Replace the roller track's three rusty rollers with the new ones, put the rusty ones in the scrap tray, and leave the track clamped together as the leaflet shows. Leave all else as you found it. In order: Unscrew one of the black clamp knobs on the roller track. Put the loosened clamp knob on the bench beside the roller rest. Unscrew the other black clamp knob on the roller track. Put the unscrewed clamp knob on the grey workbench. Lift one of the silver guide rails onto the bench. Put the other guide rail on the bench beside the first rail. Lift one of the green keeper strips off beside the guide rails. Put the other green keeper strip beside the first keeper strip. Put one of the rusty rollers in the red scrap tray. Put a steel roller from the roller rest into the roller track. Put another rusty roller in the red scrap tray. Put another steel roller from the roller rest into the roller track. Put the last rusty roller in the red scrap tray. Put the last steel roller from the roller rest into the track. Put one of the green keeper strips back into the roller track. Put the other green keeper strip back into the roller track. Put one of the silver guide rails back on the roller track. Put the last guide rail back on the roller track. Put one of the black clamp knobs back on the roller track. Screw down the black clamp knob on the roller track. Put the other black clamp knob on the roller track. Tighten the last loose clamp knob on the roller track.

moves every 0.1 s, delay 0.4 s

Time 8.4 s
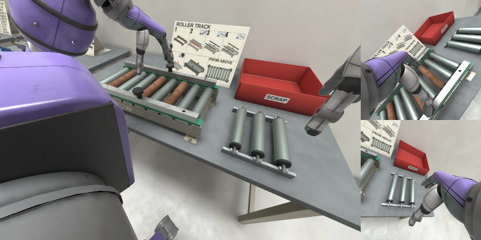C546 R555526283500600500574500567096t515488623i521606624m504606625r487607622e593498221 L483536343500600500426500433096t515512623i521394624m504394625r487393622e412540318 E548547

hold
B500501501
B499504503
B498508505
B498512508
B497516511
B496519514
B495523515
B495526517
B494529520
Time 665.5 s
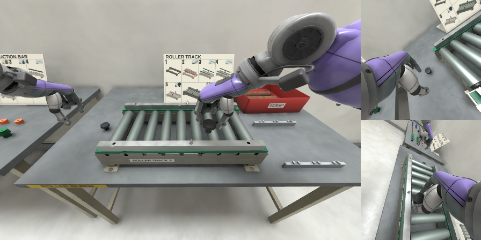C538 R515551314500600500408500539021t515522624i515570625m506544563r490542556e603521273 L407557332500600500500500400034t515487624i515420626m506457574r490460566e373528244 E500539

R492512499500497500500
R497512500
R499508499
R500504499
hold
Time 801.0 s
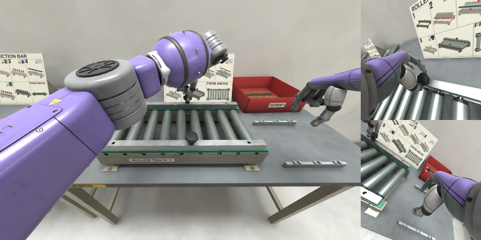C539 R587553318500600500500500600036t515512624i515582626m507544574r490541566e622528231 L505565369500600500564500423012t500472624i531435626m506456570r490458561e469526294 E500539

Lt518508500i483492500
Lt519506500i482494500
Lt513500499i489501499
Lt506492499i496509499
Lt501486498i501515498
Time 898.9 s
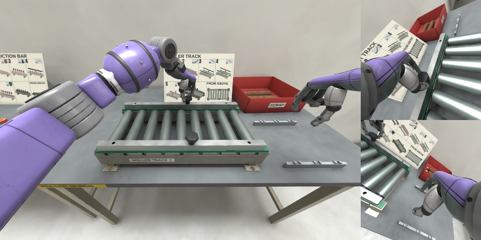C538 R590550321500600500499500600036t515512624i515582626m507544574r490541566e626526235 L508564372500600500429500430019t519475624i514429625m507455563r490457556e446534299 E500539

L501500499500508500500
L501500499500508500500
L501500499500508500500
L501500499500508500500
L501500499500507500500
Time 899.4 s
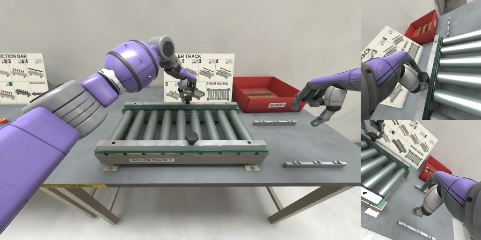C538 R590550321500600500499500600036t515512624i515582626m507544574r490541566e626526235 L508564372500600500420500439019t518476624i514429625m507455563r490457556e447533299 E500539

L501500499500505500500t490461483
L501500499500504500500
L501500499499504500500
L500500499500505500500
hold
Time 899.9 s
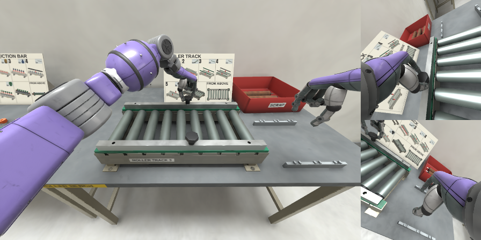C538 R590550321500600500499500600036t515512624i515582626m507544574r490541566e626526235 L508564372500600500414500448019t517476624i514429625m507455563r490457556e450533299 E500539

L500500499500504500500
L500500500499504500500
L500500500500504500500i507544478
L500500499500504500500
L500500499500504500500
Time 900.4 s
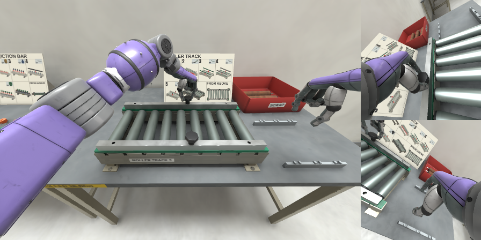C538 R590550321500600500499500600036t515512624i515582626m507544574r490541566e626526235 L508564371501600500412501452019t516476624i514429625m507455563r490457556e451533299 E500539

L500500499500505500500
L500500499500506500500
L500500499500508501500
hold
hold
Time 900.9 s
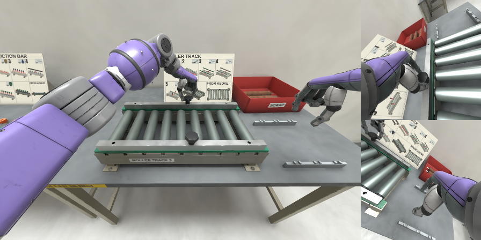C538 R590550321500600500499500600036t515512624i515582626m507544574r490541566e626526235 L508564371501600500410501456019t516476624i515429625m507455563r490457556e452532300 E500539

hold
hold
hold
hold
L500500498
hold
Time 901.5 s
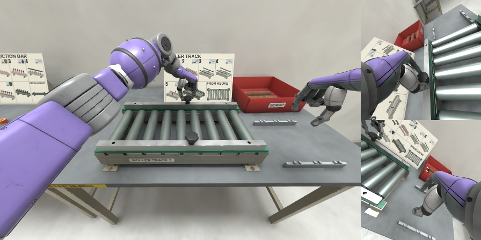C538 R590550321500600500499500600036t515512624i515582626m507544574r490541566e626526235 L508564371500600500408500461019t516476624i515429625m507455563r490457556e455531300 E500539

hold
Lt497470489i505535486
Lt497490498i502513498
Lt500501500i500499500
Lt499501500
Lt499501500i500498500
Lt499502500i500499500
Lt499506500i500495500m500500502r500501501
Lt499512499i500489499m500501506r500501505
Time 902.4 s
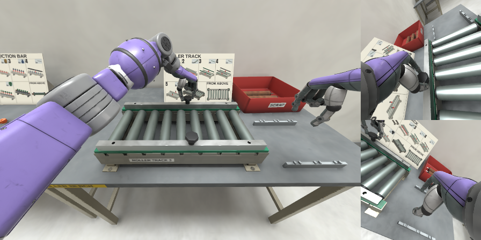C538 R590550321500600500499500600036t515512624i515582626m507544574r490541566e626526235 L508564371500600500408500462021t517477625i515428626m507455563r490457556e455531299 E500539

Lt499510500i500489500r500503507
Li500495500m500500506r500502507
Lt500501500i500501500m500500506r500501505
Lr500500503
Lr500500502
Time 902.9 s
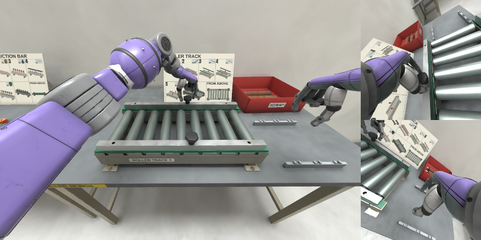C538 R590550321500600500499500600036t515512624i515582626m507544574r490541566e626526235 L508564371500600500407500463030t515483624i515421625m507456565r490458557e455531300 E500539

hold
Lm500500501
hold
hold
hold
hold
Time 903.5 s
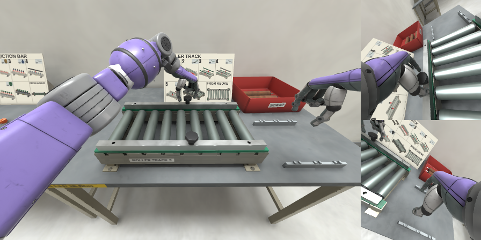C538 R590550321500600500499500600036t515512624i515582626m507544574r490541566e626526235 L508564371500600500407500463037t515489624i515417625m507456574r490460566e455530300 E500539

L500500501
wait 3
L500497500
L500494500
L500489500
L499485500500499500500
L498480499500498500500
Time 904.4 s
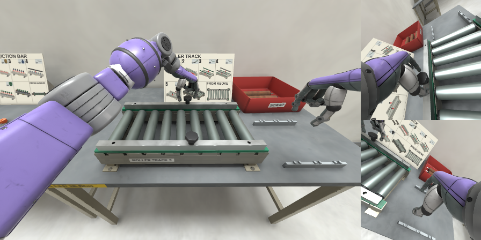C539 R587553318500600500500500600036t515512624i515582626m507544574r490541566e622528231 L506567369500600500407500464037t515489624i515417625m507456574r490460566e453533297 E500539

L495477498500497500500
L490480494500495500500e478494500
L483485491500493499500
L478491489499491499500
L478496489499491500500
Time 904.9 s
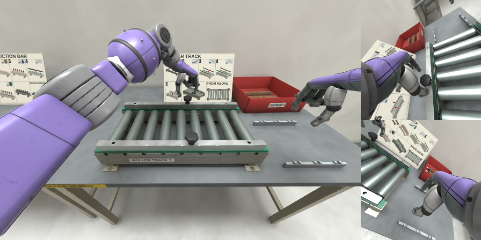C539 R587553318500600500500500600036t515512624i515582626m507544574r490541566e622528231 L505560369500600500407500463037t515489624i515417625m507456574r490460566e453529297 E500539

L478497488500491500500
L478497488500491500500
L477496488499491500500
L478497489499491500500
L478497489499491500500
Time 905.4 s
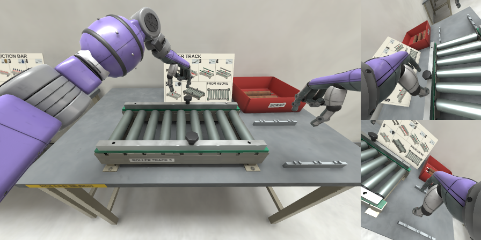C538 R590550321500600500499500600036t515512624i515582626m507544574r490541566e626526235 L499550366500600500414500449037t515489624i515417625m507456574r490460566e440527298 E500539

L478497488500491500500
L478496488500491500500
L478496488499491500500e477497488
L477496488499491500500
L478496489500491500500
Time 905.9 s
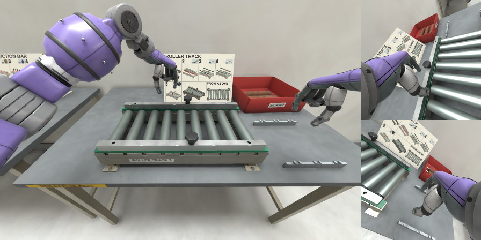C538 R590550321500600500499500600036t515512624i515582626m507544574r490541566e626526235 L486548360500600500424500435037t515489624i515417625m507456574r490460566e424530294 E500539

L478497489500491500500
L477497488500492500500
L477498488499492500500
L476499488499492500500
L475500487500492500500
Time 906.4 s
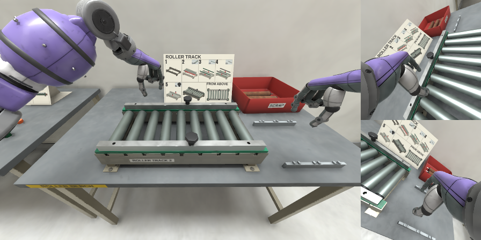C538 R586548320500600500500500600036t515512624i515582626m507544574r490541566e621523234 L470544353500600500436501423037t515489624i515417625m507456574r490460566e406527288 E500539

L474500486500492500500
L475500487499492500500
L475500487499492500500
L475500486500493500500
L474500486500493501500e482497479
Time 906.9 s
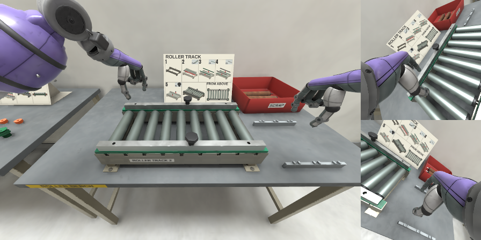C539 R590550321500600500500500600036t515512624i515582626m507544574r490541566e626526234 L461545346501600501450501414037t515489624i515417625m507456574r490460566e400531279 E500539

L474500486499492500500
L474499486499492500500
L475499487500493500500
L475501487500493500500
L475500487500492500500
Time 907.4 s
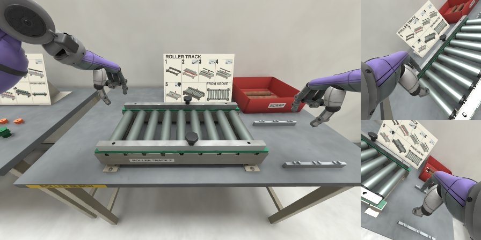C538 R586548320500600500500500600036t515512624i515582626m507544574r490541566e621524234 L443543339500600501462501407037t515489624i515417625m507456574r490460566e386528269 E500539

L474500487499492500500
L474500487499492500500
L474500486500492500500
L474500486500492500500
L475500487500493501500e492495477
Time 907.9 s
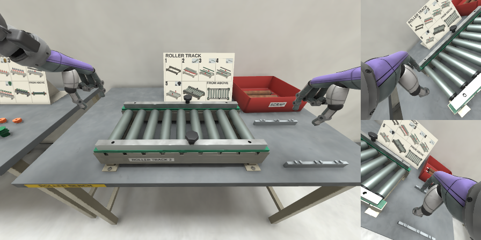C538 R590549321500600500499500600036t515512624i515582626m507544574r490541566e626526235 L433544331501600501478501403037t515489624i515417625m507456574r490460566e383530256 E500539

L477500488500494501500
L481500489500494500500
L485501491499495500500
L488500494499496500500
L491500496500497500500
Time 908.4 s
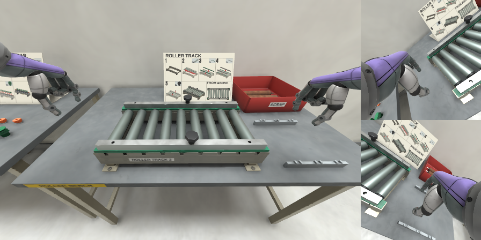C538 R590549321500600500499500600036t515512624i515582626m507544574r490541566e626526235 L419544323500600500492500400037t515489624i515417625m507456574r490460566e378529243 E500539

L494500497
hold
hold
L500500500
hold
